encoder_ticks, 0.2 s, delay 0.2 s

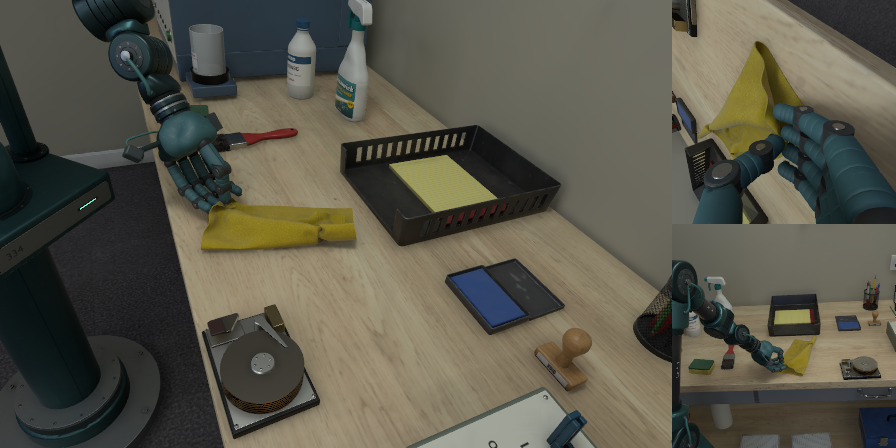R joints -25 17 134 24 -3 -146, 527 88 35, 62 -16 -77, -74 19 -64, 0, tips 0 -9 144, 35 -1 145, 12 5 147, -12 5 148, -35 0 145. Camera 897 -433 483, -23 75 -62, 93 36 9
1760,2237,3574,2326,2014,388,0,0,-9,144,35,-1,145,12,5,147,-12,5,148,-35,0,145

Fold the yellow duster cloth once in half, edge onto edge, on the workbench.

1843,2238,3468,2202,2238,300,27,0,-24,144,35,21,147,12,21,146,-12,21,147,-35,21,146
